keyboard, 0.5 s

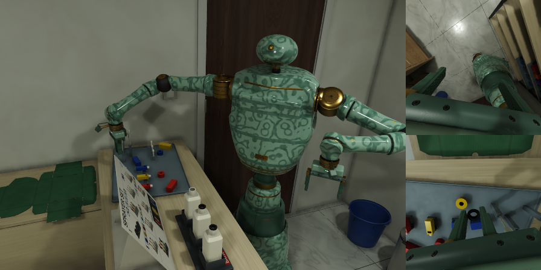R -418 732 1362, 0 100 0, -52 0 85, 26. L 484 702 990, 0 100 0, -91 0 42, 110. Base. Camera 1694, 1 42 91, 100 -1 0

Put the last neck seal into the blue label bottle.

R> d78 r44 s82 x26
